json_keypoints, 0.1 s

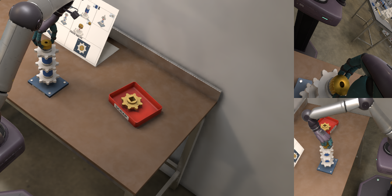R 506 140 243, 0 0 -100, -94 34 0, 36, tips 15 20 124, 24 71 125, 6 72 125, -10 43 56, -22 42 51. Camera -409 -765 1320, 63 28 -73, 54 -83 15
{"arm": {"points": [506.2, 139.7, 362.6, 532.3, 130.0, 242.5, 479.5, 149.1, 242.7], "thumb": [15.1, 20.5, 124.4], "index": [24.0, 71.4, 125.3], "middle": [6.3, 71.8, 125.2], "ring": [-10.1, 43.1, 55.7], "little": [-22.1, 42.2, 50.9]}}

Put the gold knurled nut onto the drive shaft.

{"arm": {"points": [506.6, 138.9, 361.1, 524.9, 130.3, 241.1, 487.4, 147.0, 241.2], "thumb": [18.2, 42.4, 118.5], "index": [22.9, 60.1, 123.3], "middle": [6.2, 61.2, 121.9], "ring": [-10.2, 43.2, 55.5], "little": [-21.7, 42.3, 51.0]}}
